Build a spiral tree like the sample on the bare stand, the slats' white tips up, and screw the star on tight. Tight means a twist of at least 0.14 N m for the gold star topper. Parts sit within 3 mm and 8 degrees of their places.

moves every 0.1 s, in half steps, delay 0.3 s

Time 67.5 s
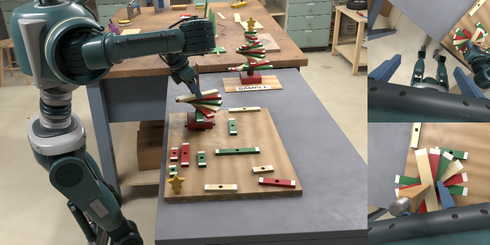C528 R503645573539590517540500408036e505571496 L468574620500600501545500411110e418550666

R480472424500512500500
R497498408500516500500e479500416
R515522403501518502500e471512406
R533538411499520503500
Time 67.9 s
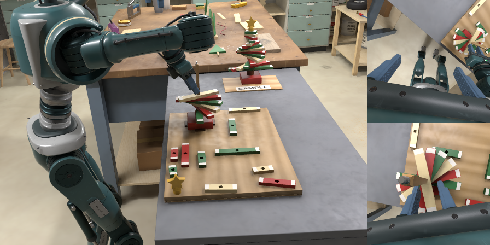C528 R500637566540590516537500407036e503567487 L468574620500600500545500411110e418550666

R547546418498520501500
R557554427500518500500
R562556434500518500500
R565558437500518500500
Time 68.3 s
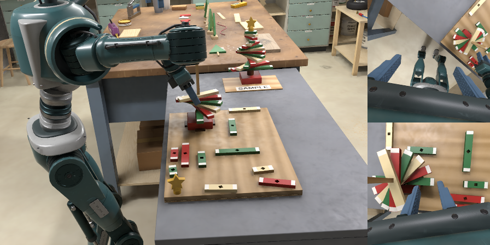C528 R504642547541591510524500403036e496572468 L468574620500600500545500411110e418550666

R567558441499516498500e482514471
R567556442499516498500
R564554446500516500500
R551544456500512500500
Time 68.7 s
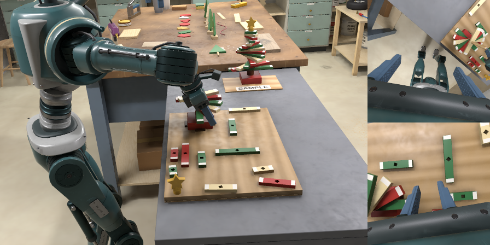C528 R518655532542591505511500401036e491577459 L468574620500600500545500411110e418550666

R535530469500508500500
R519514484
R507504495
hold
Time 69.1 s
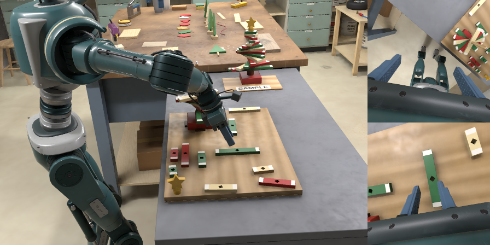C528 R530664522542591501502500400036e490580457 L469574620500600501545500411110e418550666

hold
hold
R500500500500502500500
R499510503500500500500
R500526504500498500500
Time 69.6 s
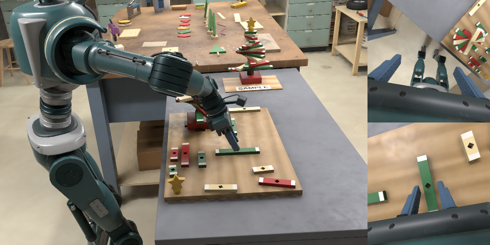C528 R532666520542591500500500400036e489580457 L468574620500600501545500411110e418550666

R499530503
R500518500500498500500
R500508500500498500480e497514497
R500504500e496512495
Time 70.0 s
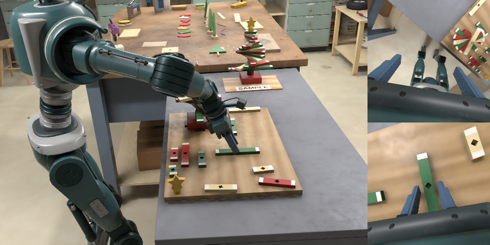C528 R532670521542591500500500400036e491582459 L468574620500600501545500411110e418550666

Re501504502
hold
hold
hold
